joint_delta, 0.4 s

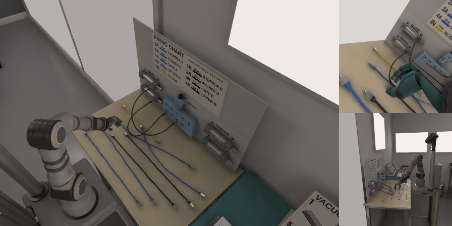R joints -43 4 1 139 -95 20 129, 373 235 90, 9 15 -99, 99 8 10, 21, tips 13 22 104, 18 55 105, 4 56 105. Torso joints 568. Base. Camera 106 -515 1058, 43 49 -75, 76 -65 1

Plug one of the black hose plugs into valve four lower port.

R477578531510357565733501t500500500i500500501m500500500 B500500500
